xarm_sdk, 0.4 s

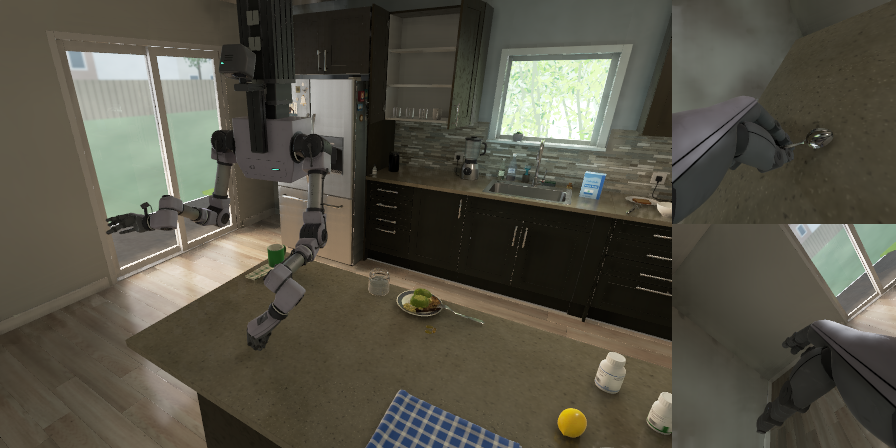R 498 -437 324, 78 -59 -20, -60 -80 0, 96, tips 15 -12 123, 26 105 124, 5 106 126, -16 106 122, -40 102 103. L 548 262 39, -4 -3 -100, -63 78 0, 0, tips 15 -42 124, 21 -52 126, 5 -51 124, -12 -42 57, -28 -39 53. Base. Camera 1327 873 852, -85 -37 -37, -40 92 0
right.set_servo_cartesian([497.8, -436.8, 324.0, -178.9, -78.3, -38.1])
right.set_gripper_position(850)
right.move_thumb(15.4, -11.8, 123.2)
right.move_index(25.9, 105.4, 124.4)
right.move_middle(5.0, 106.3, 125.6)
right.move_ring(-16.1, 106.3, 121.6)
right.move_little(-39.7, 102.1, 103.1)
left.set_servo_cartesian([547.9, 262.4, 39.2, -179.9, -2.6, -141.2])
left.set_gripper_position(0)
left.move_thumb(14.9, -41.9, 123.9)
left.move_index(20.8, -51.7, 125.6)
left.move_middle(5.0, -50.9, 124.0)
left.move_ring(-11.7, -42.5, 57.0)
left.move_little(-27.6, -39.5, 52.6)
base.move(0.0, 0.0, 0.0)

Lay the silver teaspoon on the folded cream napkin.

right.move_thumb(15.5, -11.9, 123.3)
right.move_index(25.7, 105.5, 125.1)
right.move_middle(5.0, 105.6, 125.5)
right.move_ring(-15.9, 105.8, 121.6)
right.move_little(-39.5, 102.3, 103.1)
left.set_servo_cartesian([548.0, 262.4, 22.3, -179.9, -2.7, -141.2])
left.move_thumb(15.4, -44.4, 122.8)
left.move_index(20.8, -47.1, 123.9)
left.move_middle(5.0, -49.4, 123.3)
left.move_ring(-11.7, -41.3, 59.4)
left.move_little(-27.6, -39.0, 54.2)
